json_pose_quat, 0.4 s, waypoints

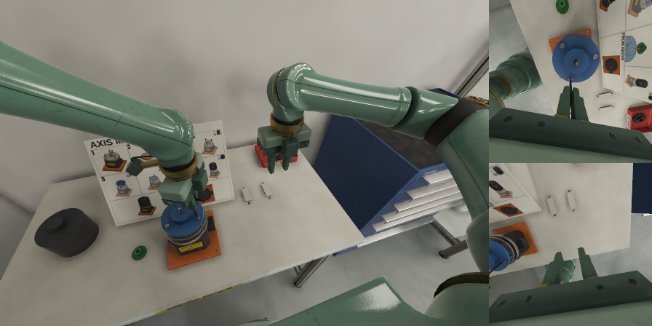R 416 -214 263, 0 0 -100, -3 -100 0, 30. L 396 16 232, 1 0 -100, 88 -47 0, 4. Base. Camera 120 -25 628, 66 -21 -72, -31 -95 0
{"right": {"position": [0.416, -0.214, 0.263], "rotation": [0.001, 1.000, -0.016, -0.002], "gripper": 0.030}, "left": {"position": [0.396, 0.016, 0.232], "rotation": [0.000, -0.857, -0.515, -0.004], "gripper": 0.004}, "base": [0.000, 0.000, 0.000]}

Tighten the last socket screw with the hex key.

{"left": {"position": [0.396, 0.017, 0.231], "rotation": [0.000, -0.982, -0.190, 0.000], "gripper": 0.000}}
